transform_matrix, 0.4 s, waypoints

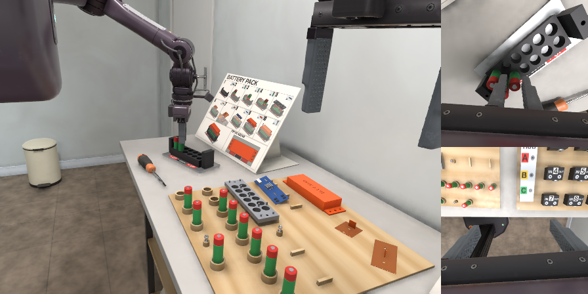R 363 -361 333, 0 0 -100, 0 -100 0, 110. L 494 355 74, 0 0 -100, -50 -87 0, 23. Base. Camera 118 -520 389, 49 81 -34, 86 -50 5
right matrix: 1.000 0.000 -0.003 0.363 0.000 -1.000 0.001 -0.361 -0.003 -0.001 -1.000 0.333; gripper: 0.110
left matrix: 0.866 -0.500 0.002 0.494 -0.500 -0.866 -0.001 0.355 0.002 -0.001 -1.000 0.074; gripper: 0.023
base: 0.000 0.000 0.000

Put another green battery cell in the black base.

right matrix: 1.000 0.000 -0.001 0.363 0.000 -1.000 0.001 -0.361 -0.001 -0.001 -1.000 0.333
left matrix: 0.871 -0.492 -0.002 0.476 -0.492 -0.871 0.004 0.305 -0.004 -0.003 -1.000 0.103; gripper: 0.036
